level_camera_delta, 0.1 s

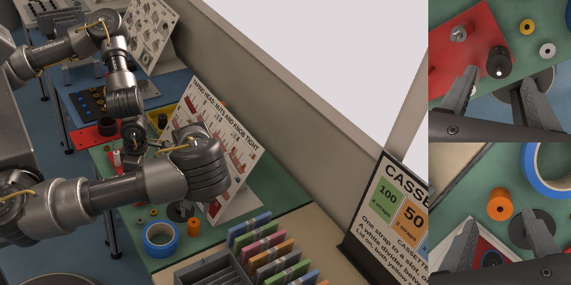R 1 969 783, 0 100 0, -100 0 1, 52. L -172 952 891, 0 100 0, -18 0 -98, 52. Camera 1064, 4 66 75, 100 -6 0

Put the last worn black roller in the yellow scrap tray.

R500500500 L500504500500500500500
